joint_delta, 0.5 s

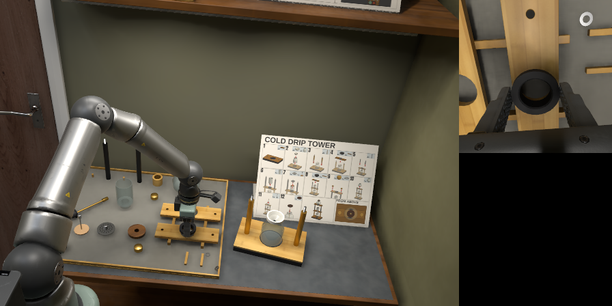R joints 2 59 -40 99 53 43 19, 493 -278 841, 0 0 -100, -100 -1 0, 55. Torso joints 586. Base. Camera -553 -370 1910, 81 -2 -59, 4 -100 8

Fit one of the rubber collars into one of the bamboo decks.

R504509508497506492497490 B500500500
